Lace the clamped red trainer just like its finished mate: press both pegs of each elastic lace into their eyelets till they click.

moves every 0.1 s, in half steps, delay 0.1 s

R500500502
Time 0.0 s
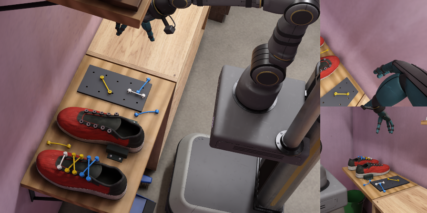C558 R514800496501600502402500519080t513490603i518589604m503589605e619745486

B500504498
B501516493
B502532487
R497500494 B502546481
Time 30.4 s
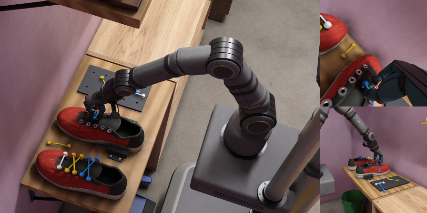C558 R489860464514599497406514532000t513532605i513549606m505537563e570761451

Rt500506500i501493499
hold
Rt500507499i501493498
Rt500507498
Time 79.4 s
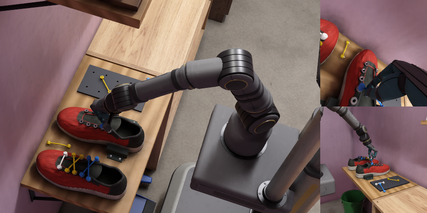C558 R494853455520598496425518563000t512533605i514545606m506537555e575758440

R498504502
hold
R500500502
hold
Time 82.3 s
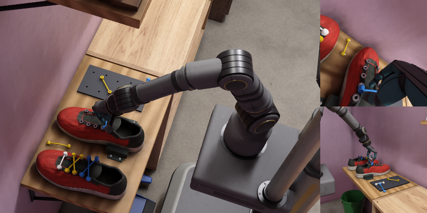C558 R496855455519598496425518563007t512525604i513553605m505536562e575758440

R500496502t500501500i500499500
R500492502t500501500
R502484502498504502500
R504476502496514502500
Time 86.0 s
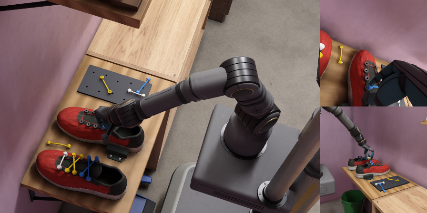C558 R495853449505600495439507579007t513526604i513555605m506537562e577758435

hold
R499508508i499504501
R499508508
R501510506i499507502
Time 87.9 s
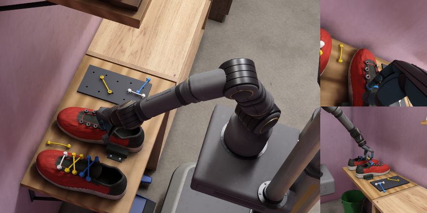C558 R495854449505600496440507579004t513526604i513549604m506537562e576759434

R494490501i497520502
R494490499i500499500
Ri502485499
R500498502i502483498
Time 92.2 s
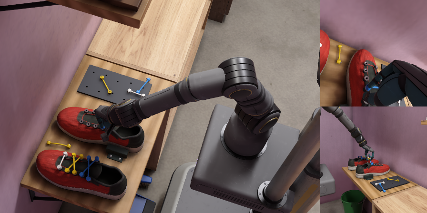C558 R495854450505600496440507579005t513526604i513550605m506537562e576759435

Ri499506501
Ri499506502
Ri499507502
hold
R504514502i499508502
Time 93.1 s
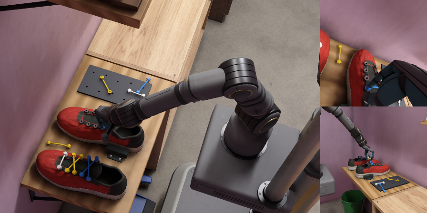C558 R495854450505600496440506579005t513526604i513551605m506537562e576759434

R505486509i498508502
R506482525
R511482535i499500500
R511488535i501495499
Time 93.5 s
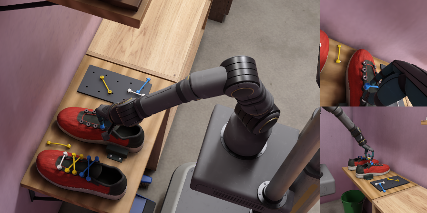C558 R496852451506600496440507580010t513526604i512559607m506537562e578758436

R508492523i501494498
hold
hold
hold
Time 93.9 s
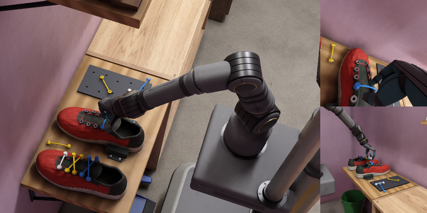C558 R497851455506600495440507580007t513526604i513554605m506537562e579757438

R500496524500496500500
R502494548502490502500
R504490585502482502500
R508490611504474502500
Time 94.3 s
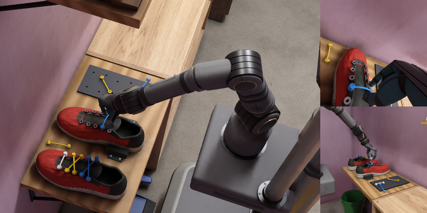C558 R497850459506600496437507578007t513526604i513553605m506537562e580756439

R514492636504468504500
R518498648504464504500
R529510643503464506500
R538522628504468504500
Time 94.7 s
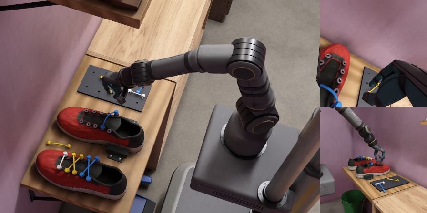C558 R499849478505600498426505567007t513526604i513553605m506537562e582755446

R555540599504474504500
R572558573504484502500
R582570552502490502500
R587576538502492502500
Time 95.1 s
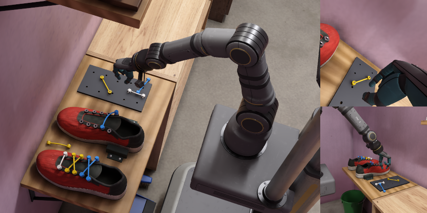C558 R509856497502600501416501554007t513526604i513553605m506537562e583755458

R578570529
R566560522500496500500
R543542514
hold
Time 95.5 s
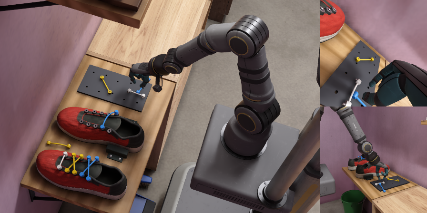C558 R522868501501600502414500551007t513526604i513553605m506537562e584756466

R508508503
hold
hold
hold
R498514500500496500500
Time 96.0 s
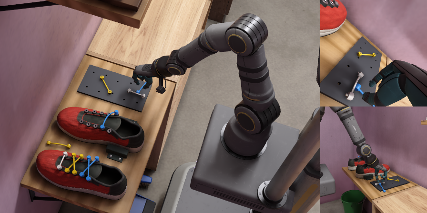C558 R524870502501600501414501551007t513526604i513553605m506537562e584757468

R498526500500494500500
R498536500e480518526
R498534502
hold
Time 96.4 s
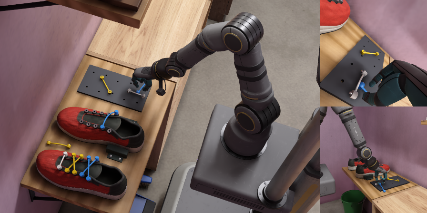C558 R523874502502600501413501549007t513526604i513553605m506537562e582759470

R500512502
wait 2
R500500500
Rt501505499i501495499m500500499
Rt501510497i501490497m500500497
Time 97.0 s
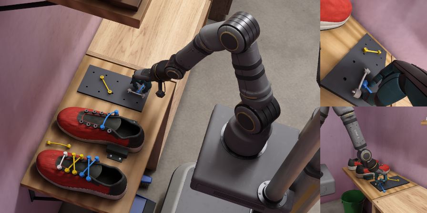C558 R523876502501600502413500549007t513526604i513553605m506537562e580760472

Rt501512496i502488496
R498500498t499496501i499504501m500500501
Rt499492502
Rt499491503i499509503
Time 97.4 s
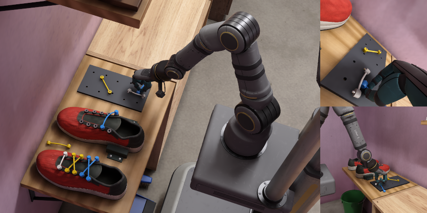C558 R523876502501600501413501549000t513532602i514546603m506537560e580760472

Rt500496501i500504501
Rt500499500
hold
Ri499501500
Rt500505500i500496500
hold
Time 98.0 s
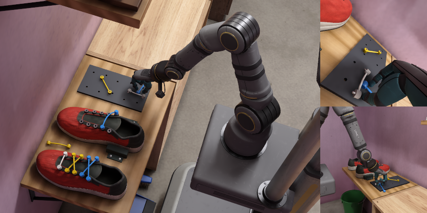C558 R523876502501600501413500549007t513525604i513553605m506537562e580760472

Rt500505500i500495500
Rt500505500i501495500
Rt500504500i501495500
Rt500504500i501494500
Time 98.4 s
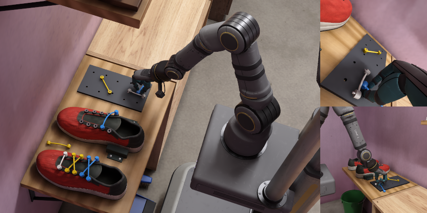C558 R523876502501600502413500549000t513530604i513549606m506537562e580760472

Rt500505500i501494499
Rt500505500i501493499
Rt500507499i501493498
Rt500508499
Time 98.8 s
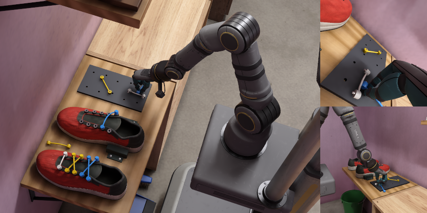C558 R523876502501600501413500549000t513533605i514546606m506537562e580760472

Rt500506498i500494498
Rt501510497i502489497m500500498
R498494502t501512497i502487496m500500497
R500480502
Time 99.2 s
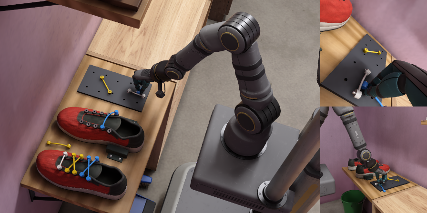C558 R523876501502600501413501549000t512534606i513547606m506537562e580760472

R500458502m500500497
R500438502t501512496
R492424499m500500497
R480416500
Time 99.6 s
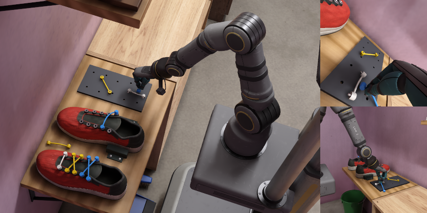C558 R523870502501600501413500549000t512535606i513546606m506537558e584757469

R462416500i502487496m500500497
R442424501
R432440500
R434452498
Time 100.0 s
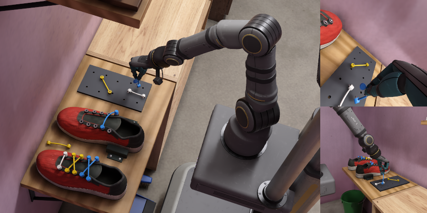C558 R518857502501600502413500549000t512535606i513546606m506537555e592754466

R450468499
R472482499
hold
hold
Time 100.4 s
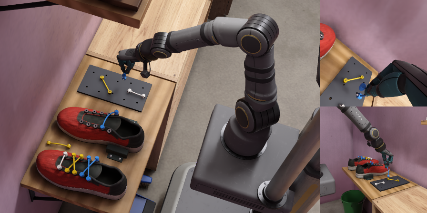C558 R509850501502600501413501549000t512535606i513546606m506537554e591755466

hold
hold
hold
hold
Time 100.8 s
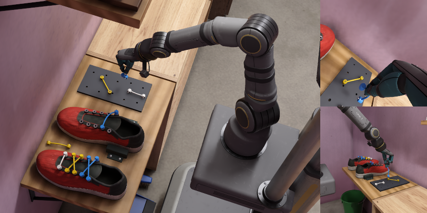C558 R509850501501600501413501549000t512535606i513546606m506537554e591755466

hold
R498498500
R484484495500494500500
R467466487502488500500
